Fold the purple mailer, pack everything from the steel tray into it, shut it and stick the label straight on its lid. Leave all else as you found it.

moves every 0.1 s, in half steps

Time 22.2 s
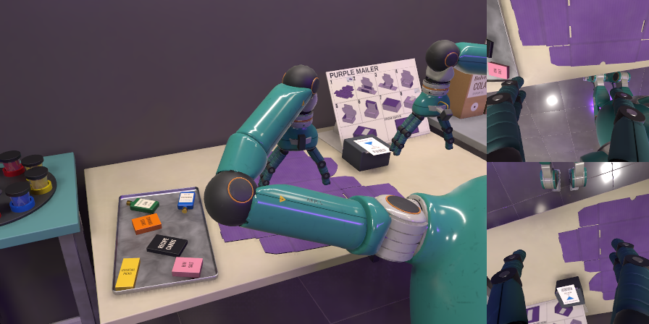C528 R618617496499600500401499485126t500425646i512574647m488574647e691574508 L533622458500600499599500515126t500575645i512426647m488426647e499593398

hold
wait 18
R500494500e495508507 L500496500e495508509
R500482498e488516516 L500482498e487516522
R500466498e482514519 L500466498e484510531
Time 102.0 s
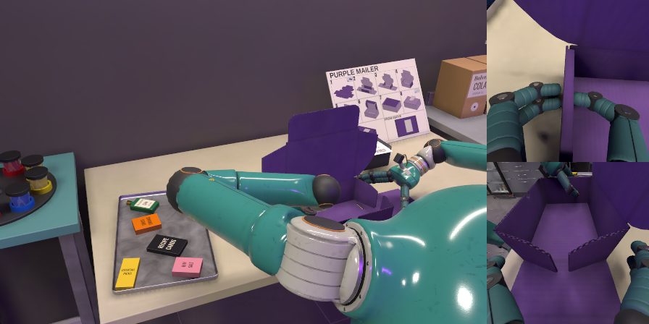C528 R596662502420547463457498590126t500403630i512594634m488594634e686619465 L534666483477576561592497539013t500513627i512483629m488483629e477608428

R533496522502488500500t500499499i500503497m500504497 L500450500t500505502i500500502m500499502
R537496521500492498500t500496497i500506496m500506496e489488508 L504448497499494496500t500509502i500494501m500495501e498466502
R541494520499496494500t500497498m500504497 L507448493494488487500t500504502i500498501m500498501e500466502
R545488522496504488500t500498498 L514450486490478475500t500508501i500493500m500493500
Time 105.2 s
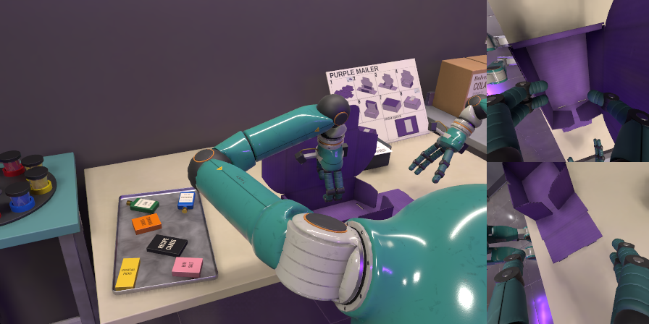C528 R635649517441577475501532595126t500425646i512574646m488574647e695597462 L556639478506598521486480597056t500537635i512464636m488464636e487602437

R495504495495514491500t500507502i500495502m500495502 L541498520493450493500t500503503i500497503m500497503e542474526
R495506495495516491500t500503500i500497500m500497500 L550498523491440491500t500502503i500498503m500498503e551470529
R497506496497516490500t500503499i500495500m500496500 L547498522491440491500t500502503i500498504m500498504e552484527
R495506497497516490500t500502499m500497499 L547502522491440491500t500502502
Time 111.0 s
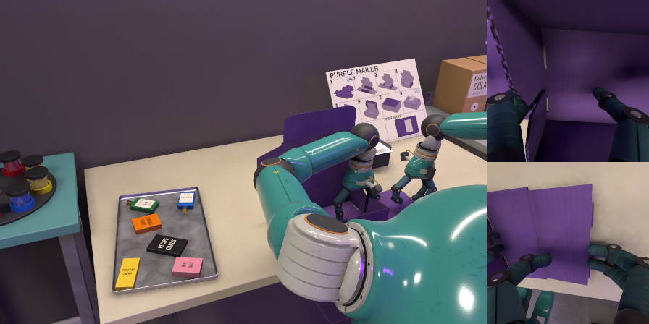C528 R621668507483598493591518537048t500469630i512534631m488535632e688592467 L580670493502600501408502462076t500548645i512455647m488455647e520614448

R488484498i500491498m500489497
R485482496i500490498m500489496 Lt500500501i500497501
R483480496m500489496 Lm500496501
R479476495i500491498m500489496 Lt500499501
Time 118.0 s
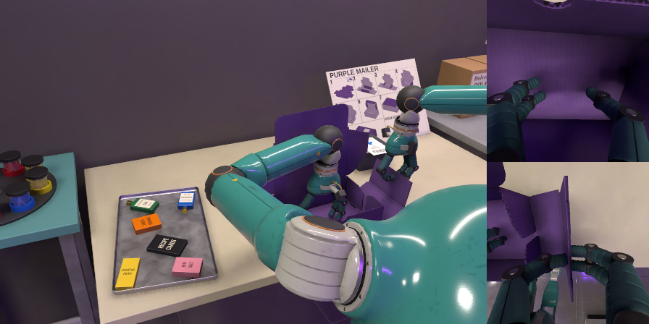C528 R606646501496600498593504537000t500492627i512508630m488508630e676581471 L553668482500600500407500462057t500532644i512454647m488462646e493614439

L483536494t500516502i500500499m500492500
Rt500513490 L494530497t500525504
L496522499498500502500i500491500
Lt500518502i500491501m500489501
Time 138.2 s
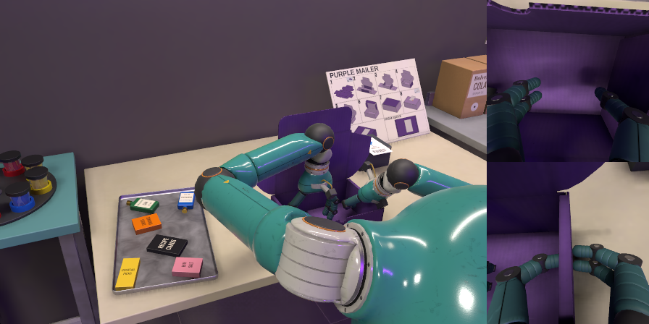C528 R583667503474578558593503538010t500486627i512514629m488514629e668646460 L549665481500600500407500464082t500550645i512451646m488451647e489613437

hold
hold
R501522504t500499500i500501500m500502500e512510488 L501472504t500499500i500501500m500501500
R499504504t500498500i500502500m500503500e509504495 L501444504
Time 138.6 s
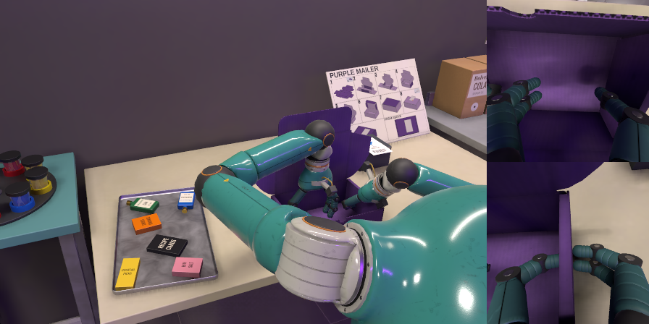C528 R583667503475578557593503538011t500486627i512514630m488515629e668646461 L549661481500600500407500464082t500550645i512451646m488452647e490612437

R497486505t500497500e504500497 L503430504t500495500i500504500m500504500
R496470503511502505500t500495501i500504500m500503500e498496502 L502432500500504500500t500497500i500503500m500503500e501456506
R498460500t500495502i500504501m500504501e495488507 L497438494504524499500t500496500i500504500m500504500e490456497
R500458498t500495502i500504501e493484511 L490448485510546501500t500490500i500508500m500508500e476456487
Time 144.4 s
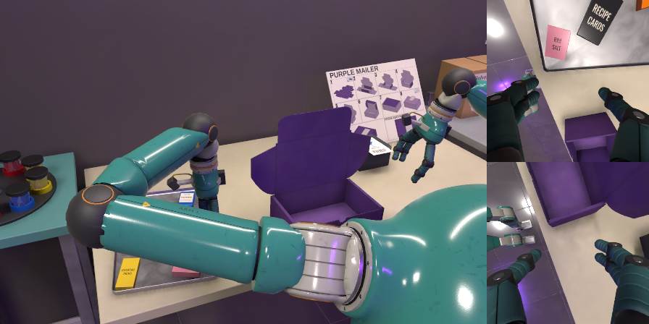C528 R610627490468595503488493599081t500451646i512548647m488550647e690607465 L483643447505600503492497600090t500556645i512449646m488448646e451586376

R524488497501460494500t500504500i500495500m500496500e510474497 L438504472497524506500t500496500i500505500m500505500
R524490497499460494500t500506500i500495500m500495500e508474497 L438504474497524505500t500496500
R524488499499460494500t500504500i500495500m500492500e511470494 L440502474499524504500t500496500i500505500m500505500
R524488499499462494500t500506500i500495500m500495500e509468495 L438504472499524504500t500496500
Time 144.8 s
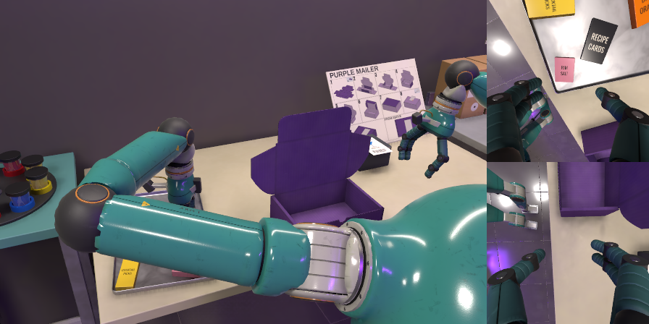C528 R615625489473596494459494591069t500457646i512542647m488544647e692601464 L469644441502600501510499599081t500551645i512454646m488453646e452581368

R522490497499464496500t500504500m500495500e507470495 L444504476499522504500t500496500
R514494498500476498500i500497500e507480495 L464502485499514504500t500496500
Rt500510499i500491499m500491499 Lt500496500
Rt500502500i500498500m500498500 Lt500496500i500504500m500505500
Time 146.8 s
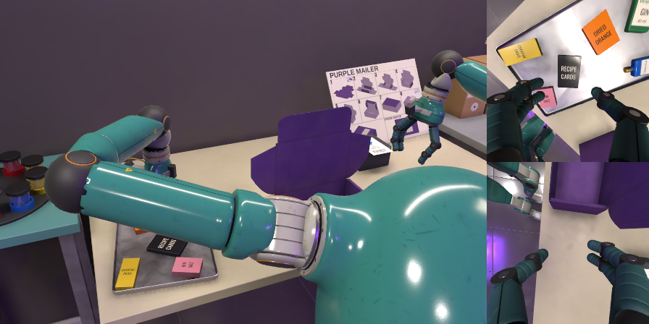C528 R614623501476597491448495585059t500461645i512537646m488538647e687597472 L454644459500600500527500596072t500545645i512456646m488456646e441578387

L500524500
L500544502
L500534500
L500512500
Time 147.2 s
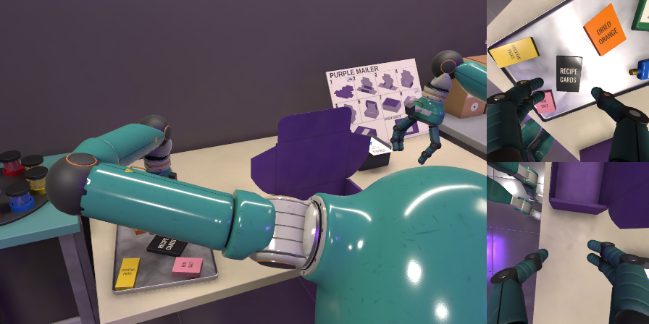C528 R614623501476597491448495585059t500461645i512537646m488538647e687597472 L454650460500600500527500596072t500545645i512456646m488456646e441579387

hold
hold
L499542504
L499582506
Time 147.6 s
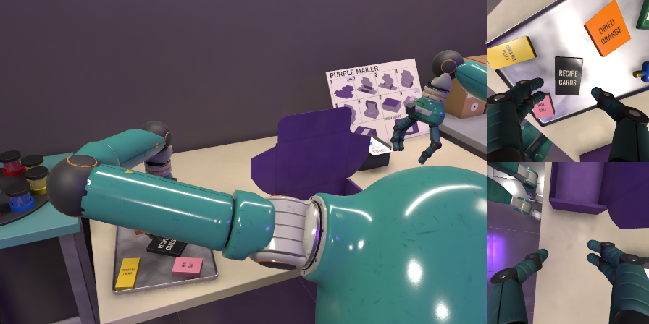C528 R614623501476597492448495585059t500461645i512537646m488538647e687597472 L454657460500600500527501596072t500545645i512456646m488456646e441581388

L499588504
L498568502
L500538500
hold
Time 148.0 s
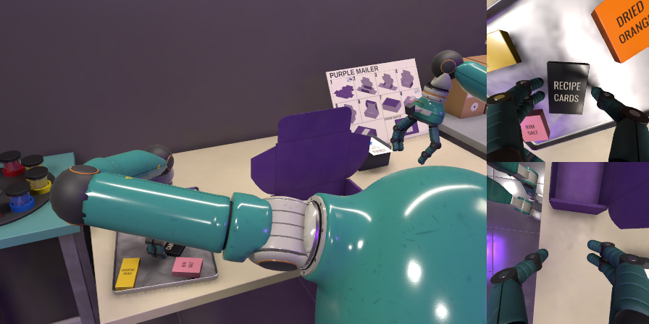C528 R614623501476597491448495585059t500461645i512537646m488538647e687597472 L454669460500600500527500596072t500545645i512456646m488456646e440587391

L500500500
Lt500496500i500504500m500504500
Lt500489500i500512500m500511500
Lt500495500i500504500m500504500
Li500502500m500502500
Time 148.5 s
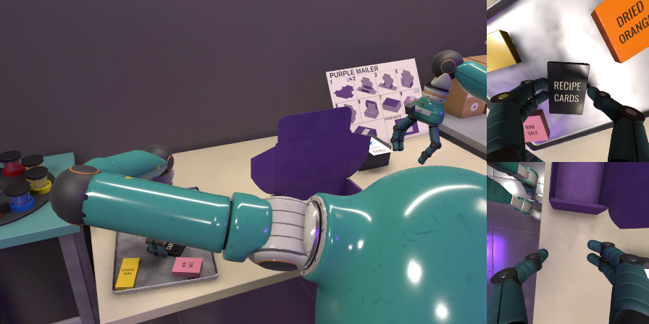C528 R614623501476597491448495585059t500461645i512537646m488538647e687597472 L454669460500600500527500596058t500538645i512463646m488463647e440587391

Lt500499500i500501500m500501500
Lt500492499i500507499m500506499
Lt500497500i500503500m500503500
Lt500498500
Lt500492499i500506500m500506500
Lt500485497i500511498m500512498
Lt500483496i500512498m500513498
Lt500482496i500514498m500514498
hold
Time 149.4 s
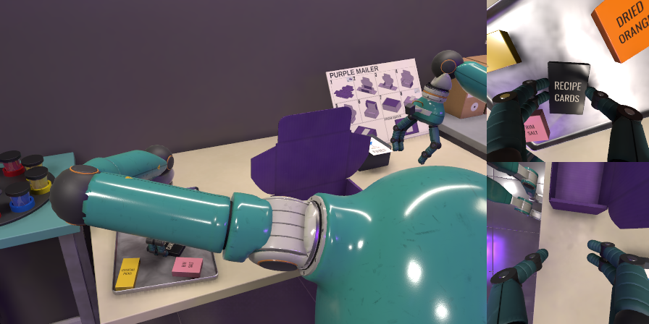C528 R614623501476597491448495585059t500461645i512537646m488538647e687597472 L454669460500600500527500596053t500535645i512465646m488465647e440586391

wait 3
Lt500484497i500513498m500513498
L500500498
hold
Li500512498
Lt500485497m500512498
L500494500
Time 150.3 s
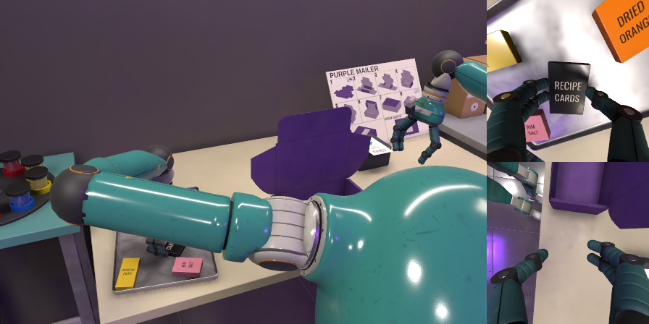C528 R614623501476597491448495585059t500461645i512537646m488538647e687597472 L454669460500600500527500596053t500535645i512465647m488465647e440586391

L502458500
L508418499500498500500
L530394500500490500500
L556396498500482500500
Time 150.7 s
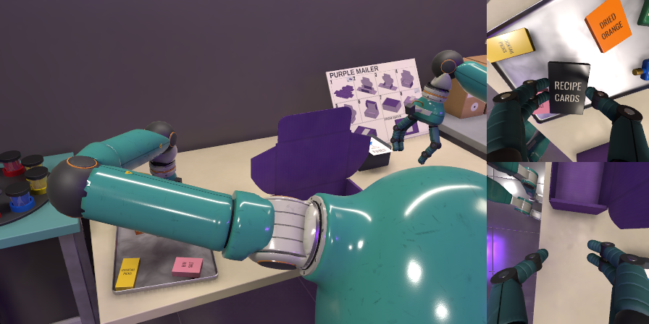C528 R614623501476597491448495585059t500461645i512537646m488538647e687597472 L459651460500600500522500598053t500535645i512465647m488465647e441581389

L589422498500474500500
L613454498500468498500
L625476501500464498500e499536565
L629488500500460500500e504544584
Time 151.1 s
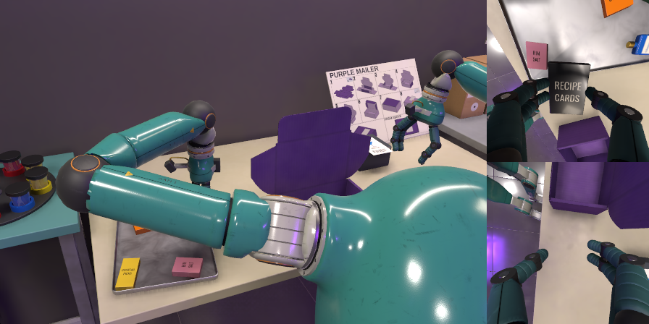C528 R614623501476597491448495585059t500461645i512537646m488538647e687597472 L483641460500600500498500600053t500535645i512465647m488465647e440584396

L631492500500460500500e514548603
L632494502500462498500e529546617
L631496510500466498500e547544631
L630496520500472500500e564536637
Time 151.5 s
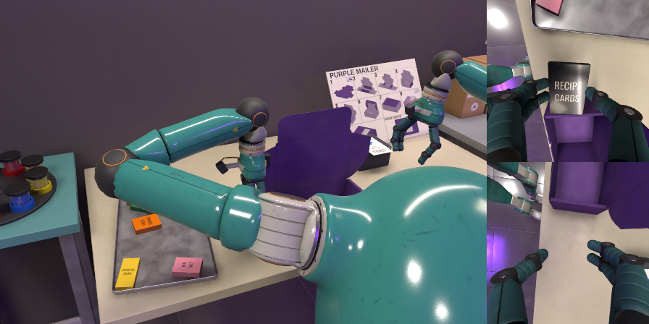C528 R614624501476597491448495585059t500461645i512537646m488538647e687597472 L512640461500600500472500596053t500535645i512465647m488465647e446594421

L628498533500480500500e581506630
L623500545500488498500e591494617
L621502554500494498500e595486602
L619502558e601482589
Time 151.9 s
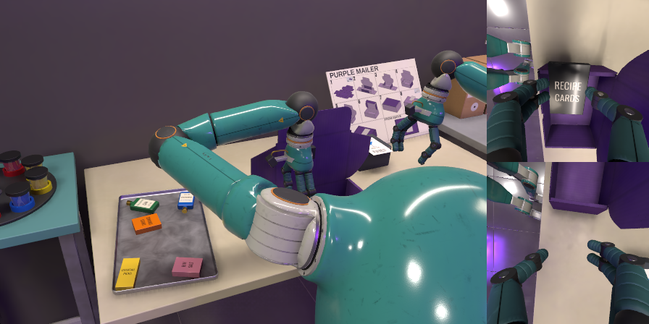C528 R614624501476597491448495585059t500461645i512537646m488538647e687597472 L538640471499600500464500593053t500535645i512465647m488465647e466594447

L616500561e606488576
L616504563e608498566
L612512561
L603522554
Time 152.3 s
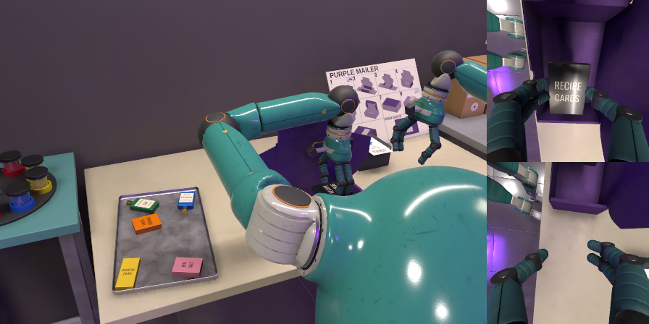C528 R614624501476597491448495585059t500461645i512537646m488538647e687597472 L563642484499600500464500593053t500535645i512465647m488465647e490593462

L570552539
L535580521
L509594509
L501592504
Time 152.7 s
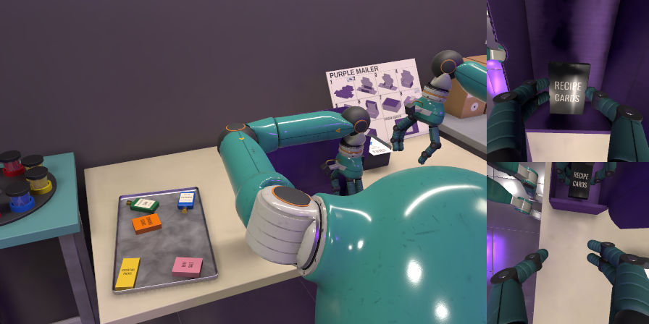C528 R614623501476597491448495585059t500461645i512537646m488538647e687597472 L570659488500600500464500593053t500535645i512465647m488465647e500601466

L498576502
L498554500t500489498i500509499m500509499
L498528500500498500500t500496500i500503500m500503500
L500508500t500501500i500499500m500499500
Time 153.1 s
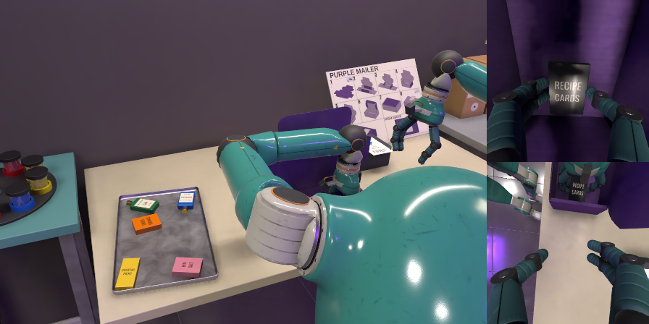C528 R614623501476597491448495585059t500461645i512537646m488538647e687597472 L570669488500600500464500593055t500536646i512465647m488464647e499608465

Lt500502500i500498500m500498500
Lt500503500i500497500m500497500
Lt500504500i500496500m500496500
Lt500506500i500495500m500495500
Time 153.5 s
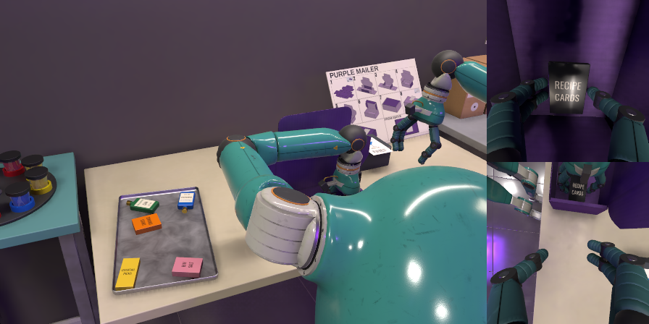C528 R614623501476597491448495585059t500461645i512537646m488538647e687597472 L570669488500600500464500593062t500540646i512461647m488461647e499608465

Lt500504500
hold
hold
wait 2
L500452500
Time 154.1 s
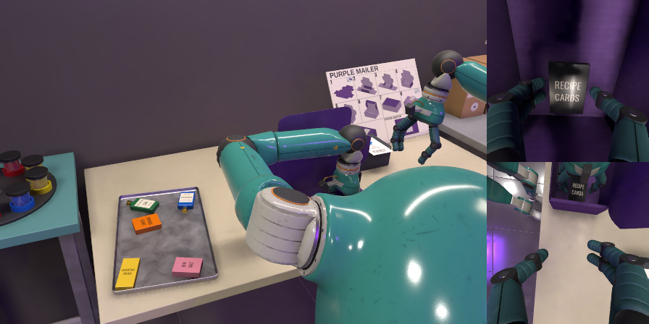C528 R614623501476597491448495585059t500461645i512537646m488538647e687597472 L570668488500600500464500593068t500543646i512458647m488458647e499608465

L500402498
L493380495
L480392487
L443424470
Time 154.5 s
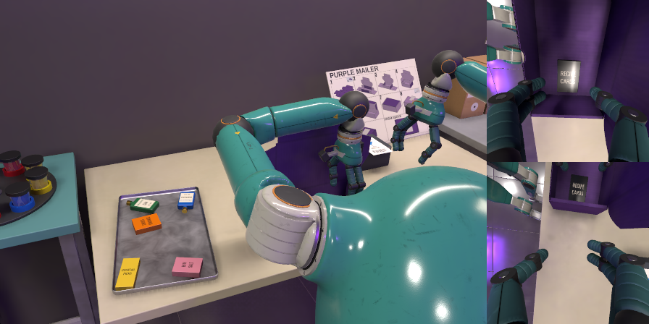C528 R614623501476597491448495585059t500461645i512537646m488538647e687597472 L567644486500600501464499593068t500543646i512458647m488458647e497596465

L406458451
L384484439
L380494436t500501500
L380498436
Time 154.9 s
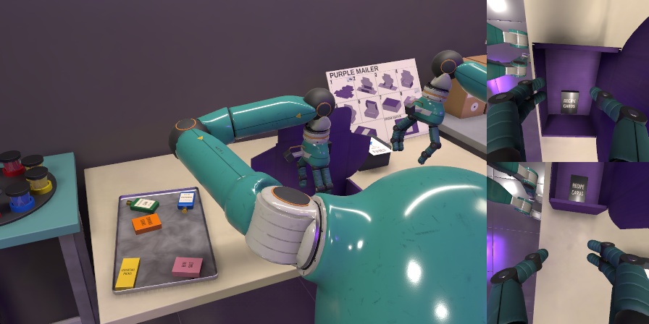C528 R614623501476597491448495585059t500461645i512537646m488538647e687597472 L542640473500600501463499593068t500543646i512458647m488458647e475593454

L381500440e392488408
L375500447e396482391
L371500457e404484378
L370504478e422480376
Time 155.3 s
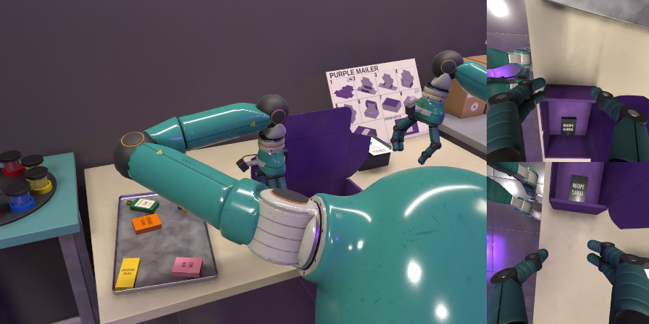C528 R614624501476597491448495585059t500461645i512537646m488538647e687597472 L515640463500600500463500593068t500543646i512458647m488458647e452590431

L368506498
L369506518498498500500
L371506530
L371506534500498500500
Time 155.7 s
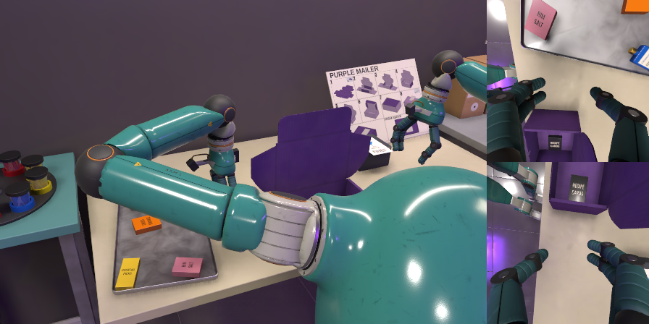C528 R614623501476597491448495585059t500461645i512537646m488538647e687597472 L487641467501600499462501593068t500543646i512458647m488458647e443586410

L372508536500496500500
L372508536
L372508536500498502500
L376512536502498502500
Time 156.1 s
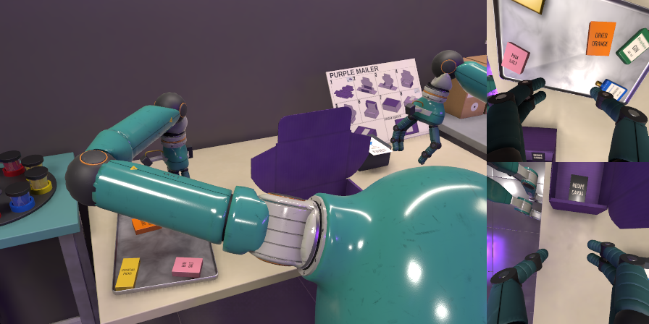C528 R614623501476597492448495585059t500461645i512537646m488538647e687597472 L459643475501600499460501592068t500543646i512458647m488458647e441586403

L382518535
L392532533500498500500
L409544531500498500500e506520527
L446532520
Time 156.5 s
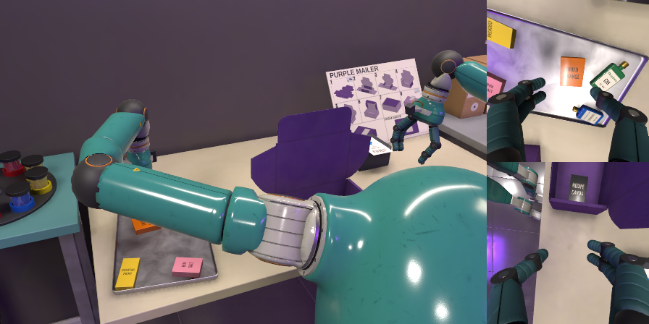C528 R614623501476597492448495585059t500461645i512537646m488538647e687597472 L437650481501600499459501591068t500543646i512458647m488458647e442590407

L483512508
hold
hold
hold
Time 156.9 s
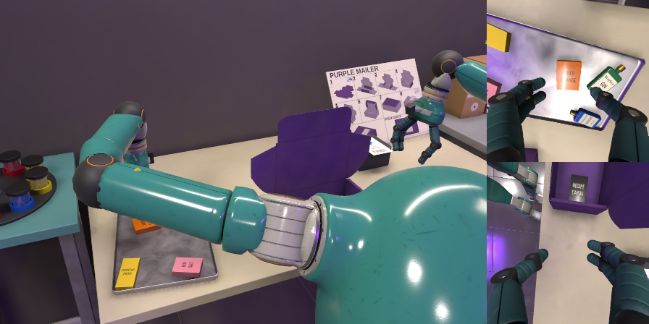C528 R614623501476597491448495585059t500461645i512537646m488538647e687597472 L436651482500600500459500591068t500543646i512458647m488458647e442590408

hold
hold
L502498502
hold
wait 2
